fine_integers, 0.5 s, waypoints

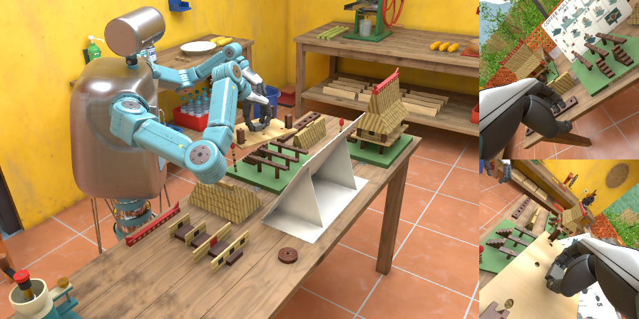R 476 -190 1043, 0 -1 -100, 92 38 -1, 22, tips 16 28 124, 24 65 126, 7 66 125. L 548 294 936, 0 1 -100, -79 61 0, 27, tips 16 -26 124, 24 -68 126, 6 -68 125. Base. Camera 271 -1427 1641, 10 86 -50, 99 -14 -5
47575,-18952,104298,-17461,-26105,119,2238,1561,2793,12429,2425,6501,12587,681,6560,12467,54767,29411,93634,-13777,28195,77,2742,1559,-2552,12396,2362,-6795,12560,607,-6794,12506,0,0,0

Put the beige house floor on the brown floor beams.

55544,-6351,99650,-13640,-28267,-33,746,1863,5085,11709,2215,5176,12188,617,5635,12115,54778,29419,93643,-13776,28199,51,2747,1577,-2610,12393,2361,-6800,12559,603,-6745,12503,-4,-2,0
